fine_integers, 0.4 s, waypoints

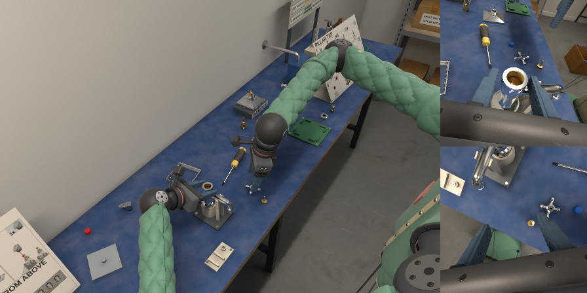R 588 42 168, 16 13 -98, 63 -78 0, 70. L 702 134 133, -16 -89 -44, -98 18 0, 45. Base. Camera 232 652 965, 45 -57 -68, -80 -60 -3
58823,4240,16843,-28822,-10206,-2979,7000,70196,13394,13278,13725,-16393,8580,4507,0,0,0

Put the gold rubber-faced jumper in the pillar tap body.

58822,4238,16842,-28820,-10206,-2976,7000,70884,17394,15551,13732,-16386,8600,4507,1,0,0
